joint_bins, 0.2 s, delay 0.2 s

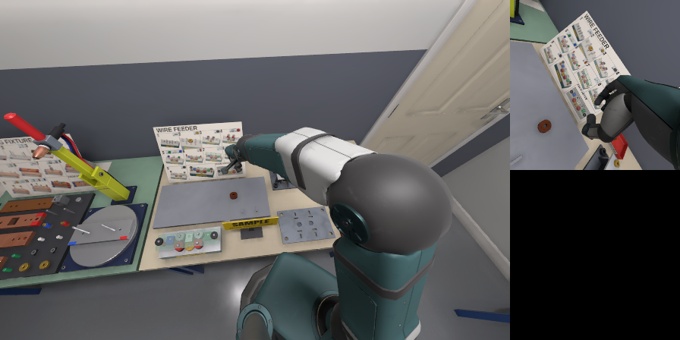R joints -64 23 107 13 -1, 301 522 239, 1 -1 -100, 43 90 0, 12, tips 18 28 107, 18 67 108, 7 43 74. Torso joints 716. Base. Head 34 55. Camera -1 213 807, 48 32 -82, 56 -83 0

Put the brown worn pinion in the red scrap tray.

125 147 132 104 129 33 128 128 128 128 128 128 128 128 128 128 128 128 128 128 128
